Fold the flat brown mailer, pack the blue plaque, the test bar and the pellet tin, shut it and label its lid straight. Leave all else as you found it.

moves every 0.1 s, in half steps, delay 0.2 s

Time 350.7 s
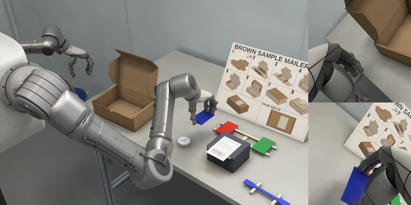C535 R523735558501600501567499574077t512508634i525599635m507603635r488595631e480708457 L396728643492600496411491455054t513484634i525414635m506414635r489414631e291674613

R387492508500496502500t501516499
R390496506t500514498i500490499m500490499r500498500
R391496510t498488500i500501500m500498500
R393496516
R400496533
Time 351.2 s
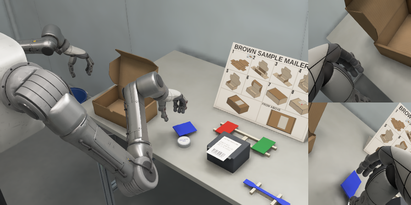C535 R492734561501600501566499575048t514525633i525587635m507591635r488594631e466718460 L396728643492600496411491455054t513484634i525414635m506414635r489414631e291674613

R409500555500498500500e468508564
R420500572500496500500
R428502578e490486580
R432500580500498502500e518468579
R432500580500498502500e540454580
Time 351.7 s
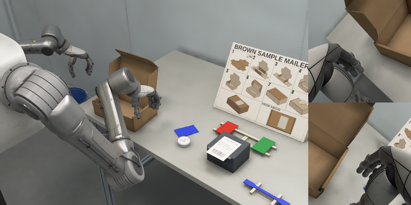C535 R470734572501600500565499576066t512510634i525592636m507592635r488593631e458720472 L396728643492600496411491455054t513484634i525414635m506414635r489414631e292675613

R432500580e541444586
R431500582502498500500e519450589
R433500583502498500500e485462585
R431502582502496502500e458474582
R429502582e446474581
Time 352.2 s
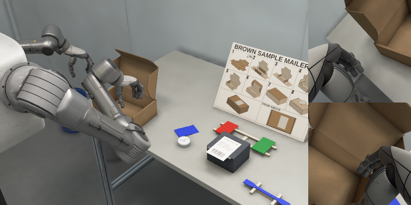C535 R452734594501600500564500577066t512510634i525592636m507592635r488593631e464709494 L396728643492600496411491455054t513484634i525414635m506414635r489414631e292675613

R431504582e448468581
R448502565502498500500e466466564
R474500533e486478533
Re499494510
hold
